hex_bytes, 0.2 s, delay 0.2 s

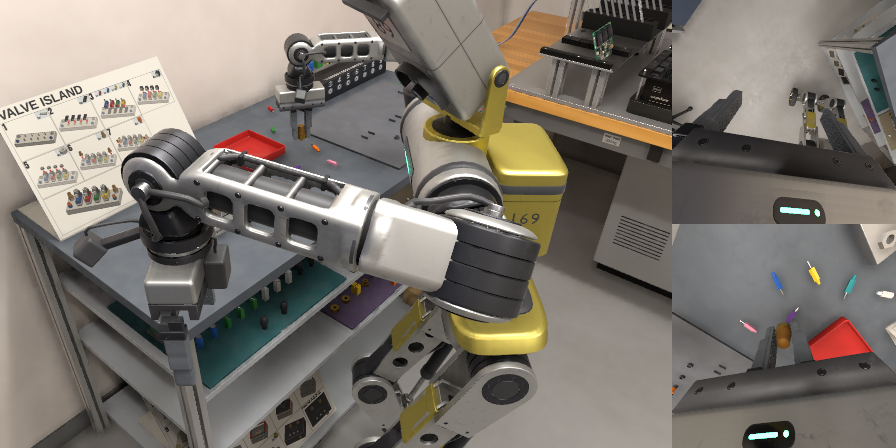R -82 684 1329, 0 100 0, -96 0 -30, 21. L -153 488 469, 0 100 0, 0 0 100, 110. Base. Camera 805, 0 59 81, 100 -1 0

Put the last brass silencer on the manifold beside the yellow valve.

8149E67C87F87ED426DD3800800800800800800000800800800
